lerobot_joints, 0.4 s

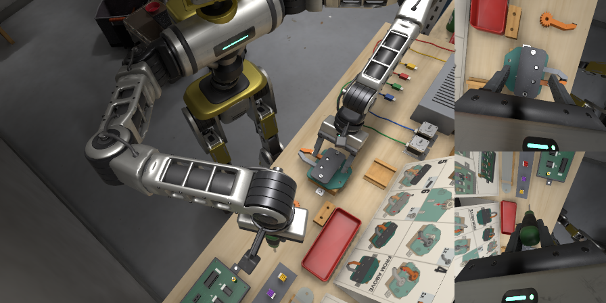R joints 108 30 -97 72 -76 97 -93, 531 -179 275, -1 0 -100, -72 -70 0, 29. L joints 99 44 -118 116 -94 46 1, 407 98 87, 13 -35 -93, -94 -33 0, 80. Torso joints 463. Base. Camera 661 -258 881, -49 14 -86, 50 85 -15
{"right_j1.pos": 107.7, "right_j2.pos": 30.1, "right_j3.pos": -97.0, "right_j4.pos": 71.8, "right_j5.pos": -75.8, "right_j6.pos": 96.7, "right_j7.pos": -92.6, "right_grip.pos": 26, "left_j1.pos": 99.1, "left_j2.pos": 43.7, "left_j3.pos": -118.3, "left_j4.pos": 115.7, "left_j5.pos": -94.2, "left_j6.pos": 45.6, "left_j7.pos": 0.8, "left_grip.pos": 72, "t1.pos": 463.0, "forward.pos": 0.0, "left.pos": 0.0, "turn_left.pos": 0.0}

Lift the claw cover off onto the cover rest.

{"right_j1.pos": 107.8, "right_j2.pos": 30.2, "right_j3.pos": -97.0, "right_j4.pos": 71.7, "right_j5.pos": -75.9, "right_j6.pos": 96.8, "right_j7.pos": -92.7, "right_grip.pos": 0, "left_j1.pos": 96.1, "left_j2.pos": 42.4, "left_j3.pos": -119.2, "left_j4.pos": 114.4, "left_j5.pos": -97.9, "left_j6.pos": 43.7, "left_j7.pos": 3.1, "left_grip.pos": 72, "t1.pos": 463.1, "forward.pos": -0.2, "left.pos": 0.0, "turn_left.pos": 0.0}
